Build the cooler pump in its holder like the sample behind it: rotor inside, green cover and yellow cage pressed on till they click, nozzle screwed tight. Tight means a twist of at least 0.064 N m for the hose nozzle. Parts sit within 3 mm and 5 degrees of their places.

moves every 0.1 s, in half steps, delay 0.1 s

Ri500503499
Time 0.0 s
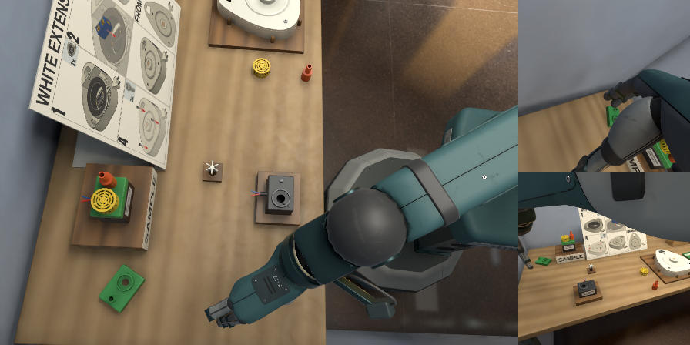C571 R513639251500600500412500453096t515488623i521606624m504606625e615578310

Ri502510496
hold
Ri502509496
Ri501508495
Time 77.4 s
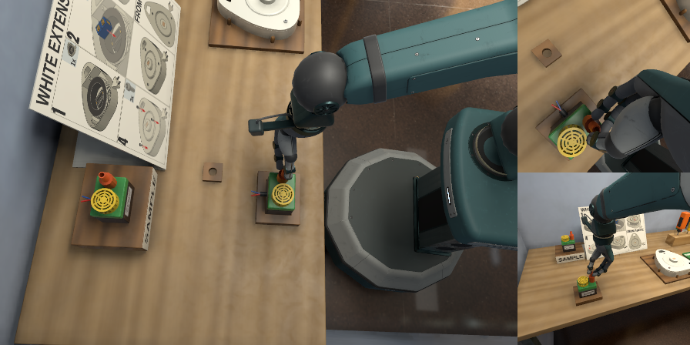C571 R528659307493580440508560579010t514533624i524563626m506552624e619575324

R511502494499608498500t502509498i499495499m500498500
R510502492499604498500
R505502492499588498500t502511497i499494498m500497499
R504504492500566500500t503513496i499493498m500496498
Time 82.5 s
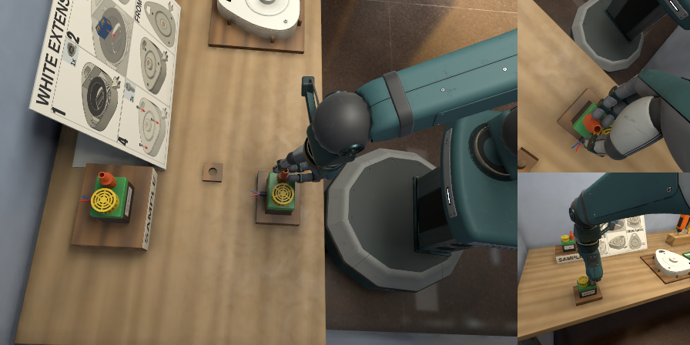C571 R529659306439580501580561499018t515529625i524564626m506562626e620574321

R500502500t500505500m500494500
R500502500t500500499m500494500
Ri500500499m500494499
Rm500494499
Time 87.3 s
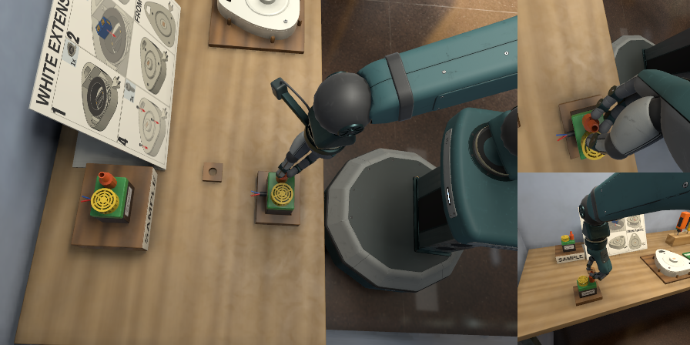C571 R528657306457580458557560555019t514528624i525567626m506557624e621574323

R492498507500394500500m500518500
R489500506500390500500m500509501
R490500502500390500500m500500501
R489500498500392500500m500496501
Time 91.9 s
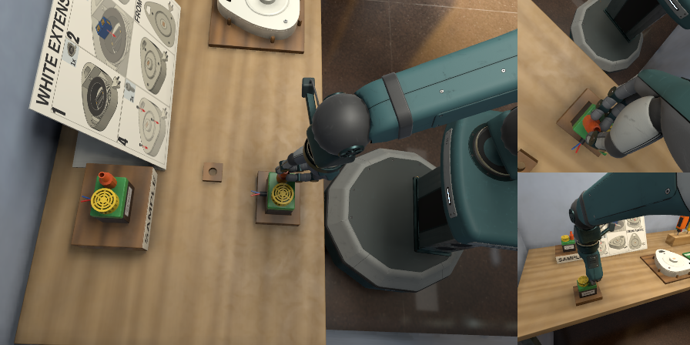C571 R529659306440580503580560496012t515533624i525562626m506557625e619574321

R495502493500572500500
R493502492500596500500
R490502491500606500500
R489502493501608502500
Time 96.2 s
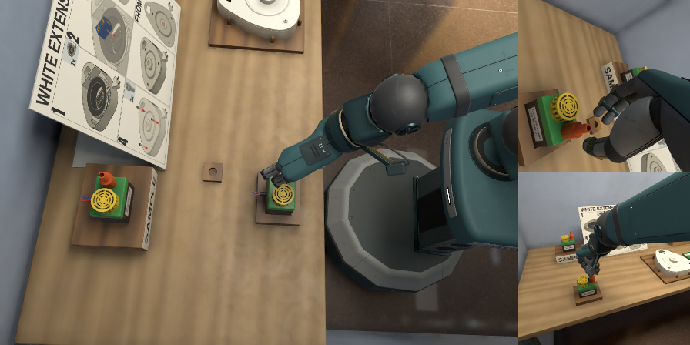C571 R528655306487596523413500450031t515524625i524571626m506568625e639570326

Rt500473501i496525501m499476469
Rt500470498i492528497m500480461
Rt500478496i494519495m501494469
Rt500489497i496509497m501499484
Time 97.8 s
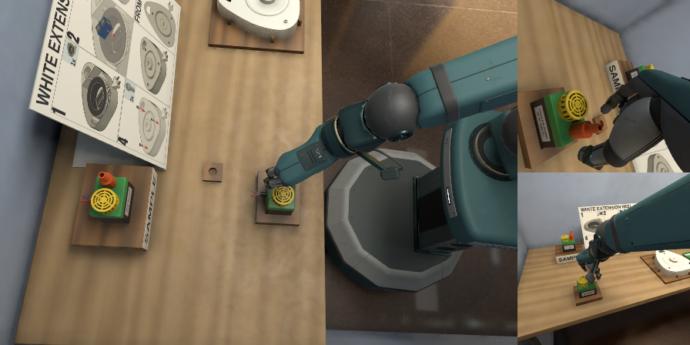C571 R528661306487596523413500450029t515517625i515578626m506544574e636570326

R499520498t501508499i501490499m500500499
R499516498t500502500i500495500m500499500
Rt500504500
R500502500t500509498i500490498m500500499
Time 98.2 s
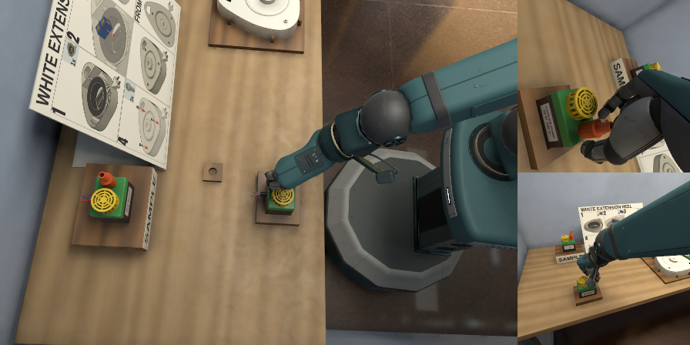C571 R528665306487596523413500450022t515520625i516572626m506543574e634570325

Rt500501500i499500500m500500501
Rm500500501
Rt500502501i500498501
R502502499i500495500
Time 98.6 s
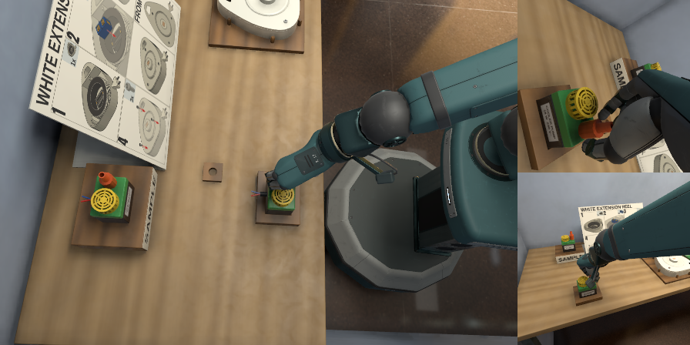C571 R528665306487596523413500450019t515522624i515571626m506543574e634570325

Rt500506500i500494500
Rt500506500i500494500
R500500500t499505500i500494500
Rt500501500i500498500
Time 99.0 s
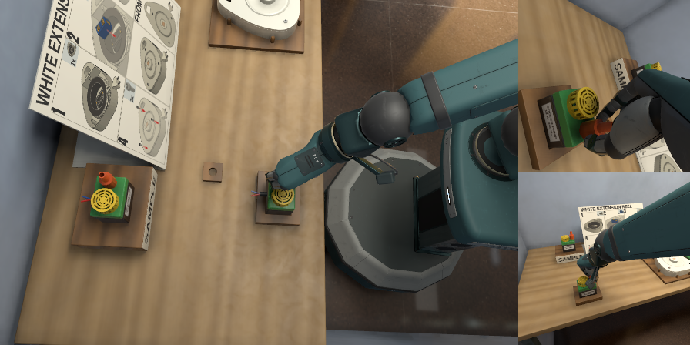C571 R528665305487596523413500450009t515529625i515564626m506543574e634570325

Rt500507497i501492497m500500499
Rt501515495i502485494m500500497
Rt502520493i503480492
Ri503481493m500500497
Rm500500497
R501498502495506498500m500500497
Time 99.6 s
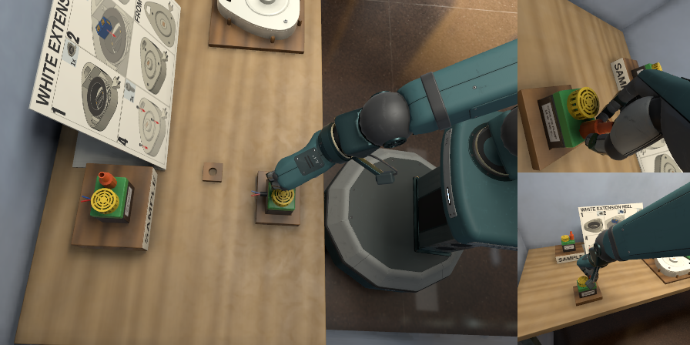C571 R528665305487596523413500450007t515530624i515562625m506543571e634570325

R499498503489516493500m500500497
R497498503482526492500
R498498505478534491500m500500497
R500498506476538492500
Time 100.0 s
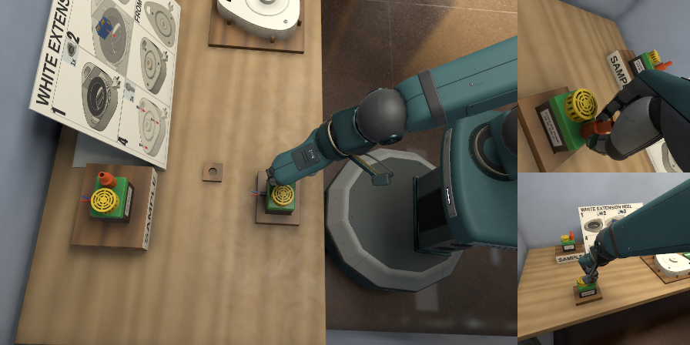C571 R528665306495599512406500467007t513530624i515562625m506544567e633570325

R500498506474538493500t505519494m500500497
R500500506475538494500
R500500506473538497500
R503500508474538499500t508519494m500501498
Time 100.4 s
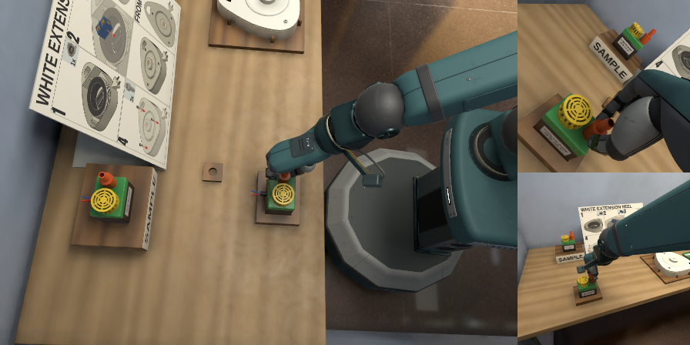C571 R528665306500600492400500495007t511531624i515562625m506544564e633570326

R503500508473538502500
R503502508472538504500
R501502508472536504500
R502502506476530505500
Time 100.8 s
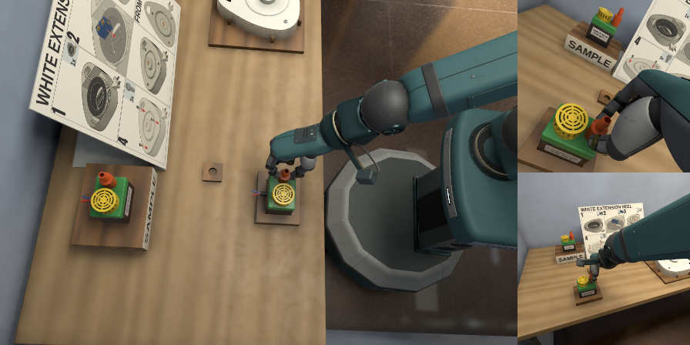C571 R528665306493596472403500524007t511531624i515562625m506545563e635570326

R502502506481522505500
R501500504489514504500t510518494i503482494
hold
hold
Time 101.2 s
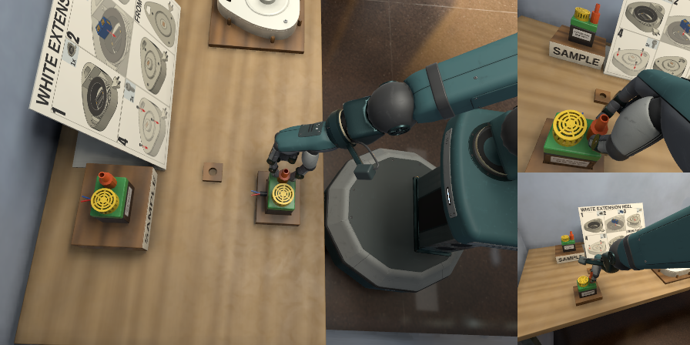C571 R528665306487593464406500534007t511532623i516562625m506545563e637570327

hold
Rt511518494
R500500504
hold
Rt511518494
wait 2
R499500503502498499500t506509498i501491497
R499500503504496499500t499500500i500499500
R501500502t500498500i500502500
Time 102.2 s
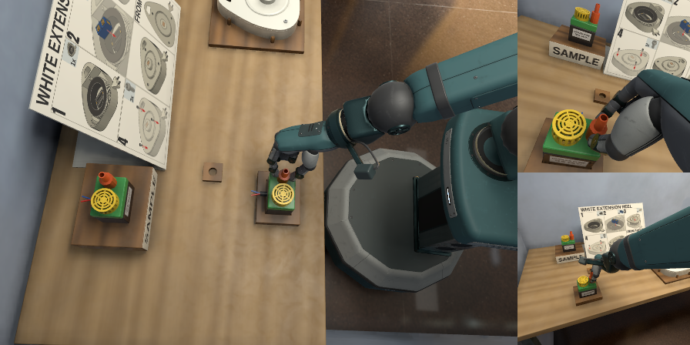C571 R528665306488593466405500533008t512531624i516562625m506545563e636570327

R500500500504496499500t500496500i500504500
R499500498513484495500t502492500i500509500m500500502
R497498497525470493500t503492501i500509500m500499506
R497496497532460495500t502495501i499505500
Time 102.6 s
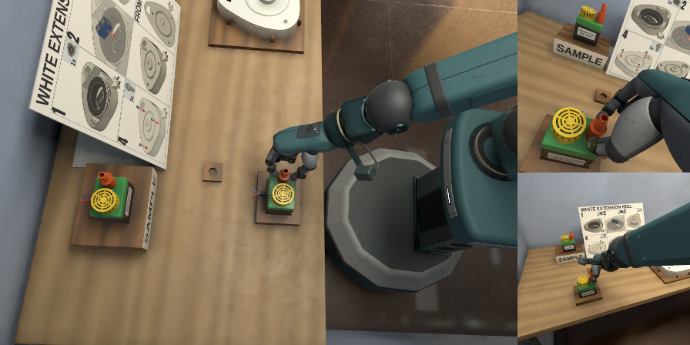C571 R528665306493596472403500524017t512524624i516570626m506544564e635570326

R499496496535456496500t501499500m500500506
R498496494529460498500t501500500m500500506
R498498494522468501500
R500498496513482501500
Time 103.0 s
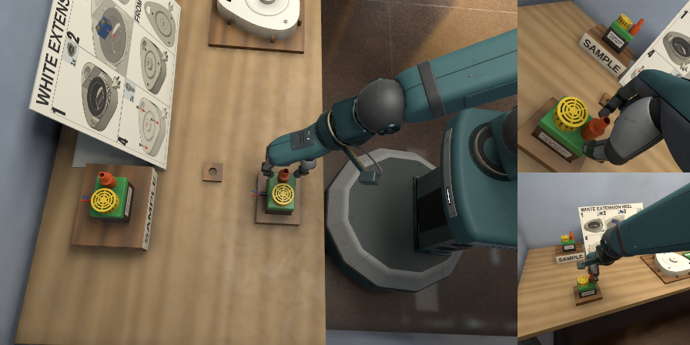C571 R528665306501600495400500493021t514521624i515573626m506543572e633570326

R501498497504494500500m500500501
hold
hold
hold
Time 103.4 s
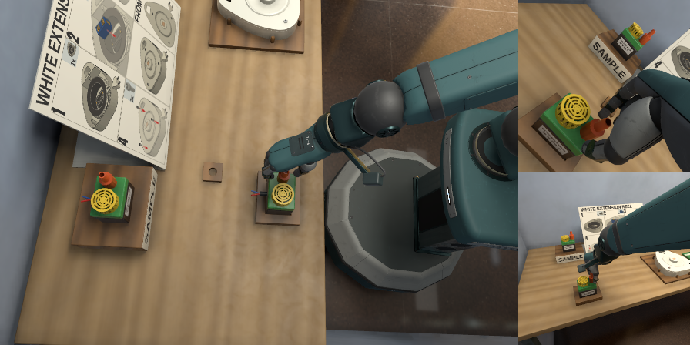C571 R528664306501600498401500488022t515521624i515573626m507543574e633570326

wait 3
R500502500t501505500i500494500
R500504500
Rt500505500i500494500
Rt500504500i500494500
Rt500504500i500494500
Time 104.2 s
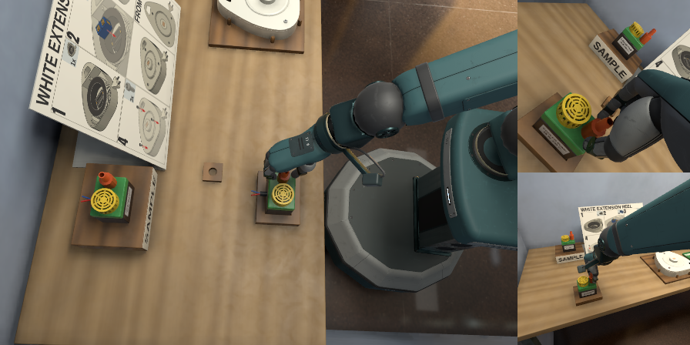C571 R528665306501600498401500488014t515526624i515567626m507543574e633571326

Rt500504500i501494500
Rt500505500i500499499
Rt500506498i501491497
Rt501513496i502484495m500500497
R500500500498502501500t502519493i504478492
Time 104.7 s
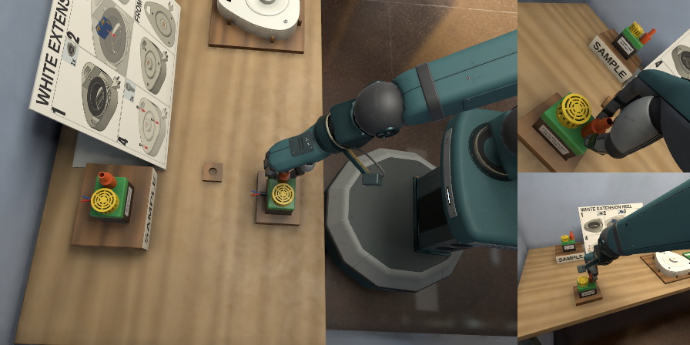C571 R528665306501600498401500488009t515530625i515564626m507544574e633570326

R502500499494508500500m500500497
R502500499489516500500m500500497
R501500504480526499500m500500497
R502500506474536499500m500500497
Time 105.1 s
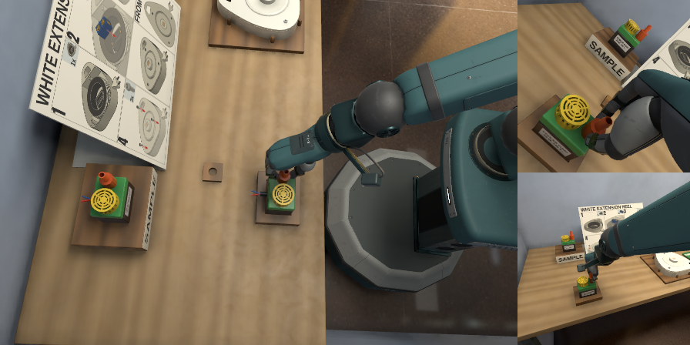C571 R528665306500600493400500494007t515530624i516562625m507544570e633570326

R504502505469540503500
R504502505468540505500t505518494m500500497
R504502505472534506500
R502502506479524506500t508518495i502480493m500500497
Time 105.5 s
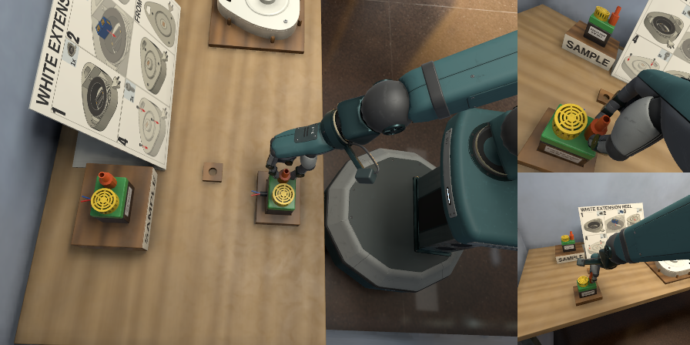C571 R528665306493596473403500523006t511531623i517562625m507544567e635570326

R501502504489512504500
R501500502496504501500t510517495m500501498
hold
Rt512518495
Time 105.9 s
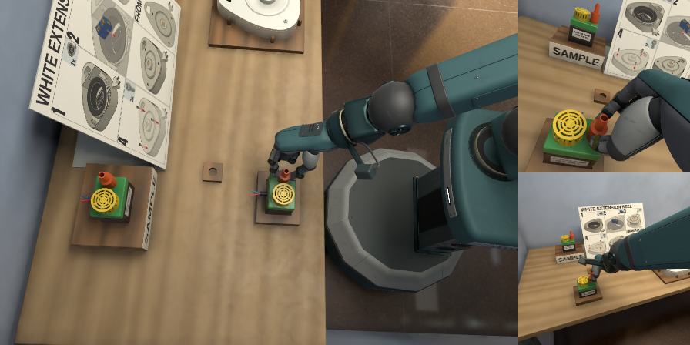C571 R528665306487593465406500534007t510531623i516562626m507545563e637570327

Rt509513497i502485495
R501502502502498499500t503504499i501495498
R499500503504496499500t500499500i500501500
Rt500497500i500503500
R501498502t500495500i500504500
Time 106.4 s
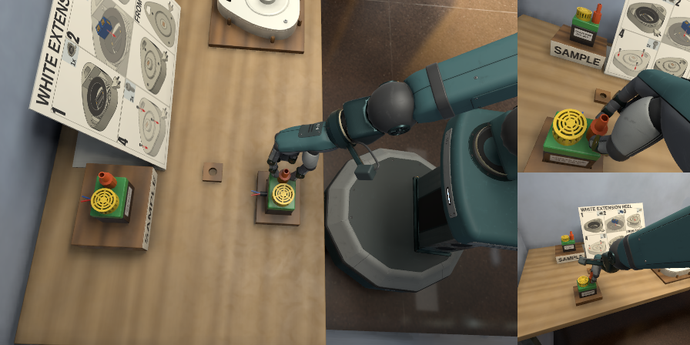C571 R528665306488593466405500532009t510530623i516564626m507545563e636570327

Rt503490500i500510499m500499505
Rt504493501i499508500m500499506
Rt504496501i499504500m500500506
Rm499500506
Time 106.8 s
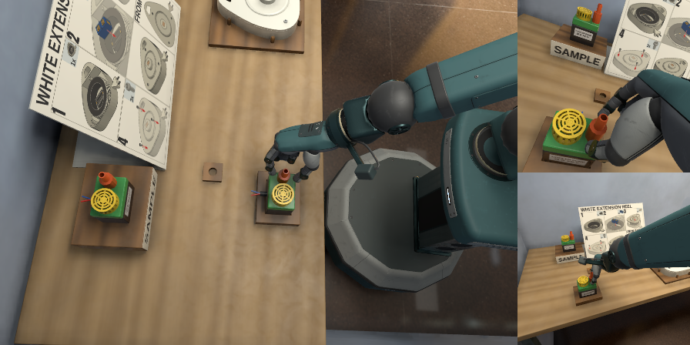C571 R528665306488593466405500532022t513521624i515573626m507544568e637570327

R500496500t501495500i500505500m499500505
R500478500t501488500i500511500
R502458499502498499500i500510500m500500502
R516446498509488497500
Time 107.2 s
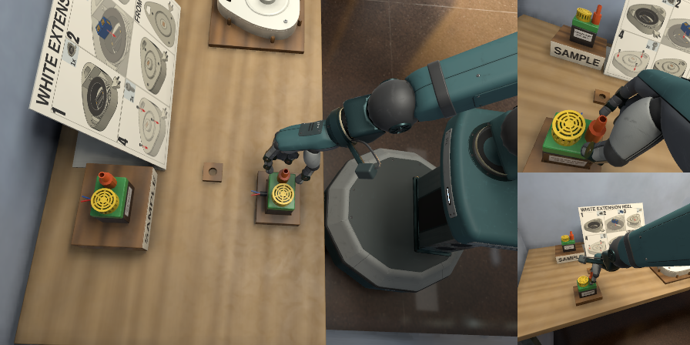C571 R528663306488593466405500532029t514516624i515578626m506544573e638570327

R531446497519476495500
R539460496522472496500
R537476497519474495500
R523488498513482495500
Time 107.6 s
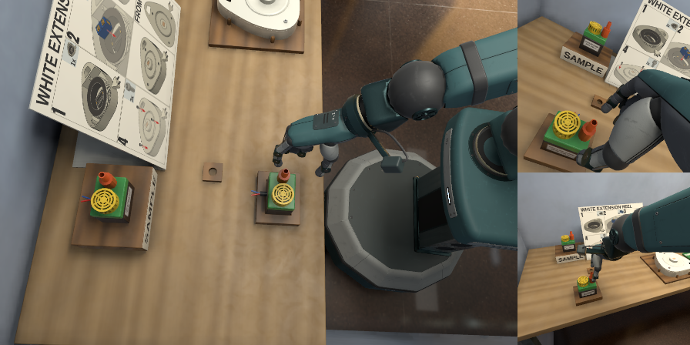C571 R534652306495597476402499518039t515509624i515584626m506544574e647569328

R510494498506490498500
R503498497502496499500
hold
R500500500
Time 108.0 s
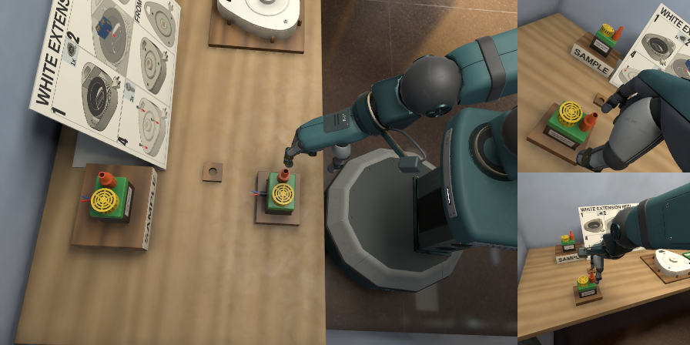C571 R538651306498598482400500509039t515509624i515584626m506544574e650569328

hold
hold
hold
hold
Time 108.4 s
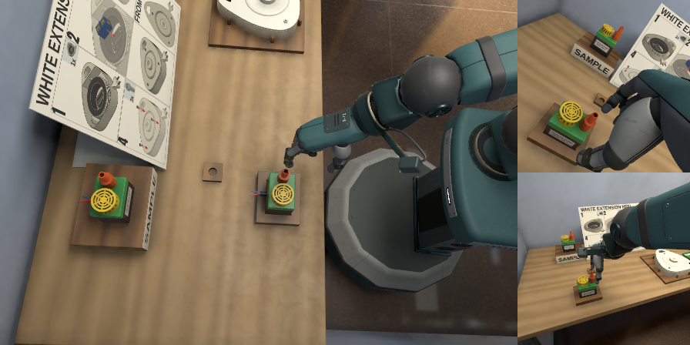C571 R538651306498598482400500509039t515509624i515584626m506544574e650569328

hold
hold
hold
hold
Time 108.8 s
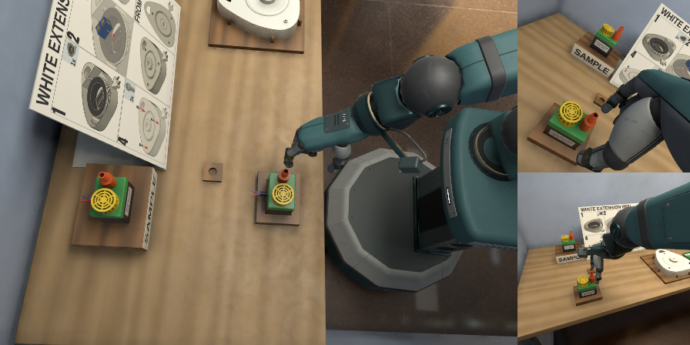C571 R538651306498598482400500509039t515509624i515584626m506544574e650569328

done
